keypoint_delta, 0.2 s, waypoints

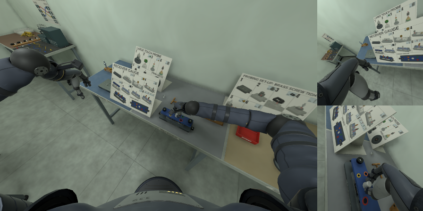R 125 591 421, 0 100 2, -25 -2 97, 13, tips 15 31 124, 24 59 125, 6 60 126, -10 43 56, -22 42 51. L -360 346 391, 0 100 0, 17 0 -99, 73, tips 15 -3 125, 24 -91 126, 6 -91 126, -10 -40 66, -21 -39 59. Base. Head 0 50. Camera 679, 0 77 64, 100 0 0

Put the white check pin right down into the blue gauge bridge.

R500500499501501496499500505t500498500i500504500m500504500r500500500l500499500 L500500500t500500500i500499500m500499500l500500500 B500500500
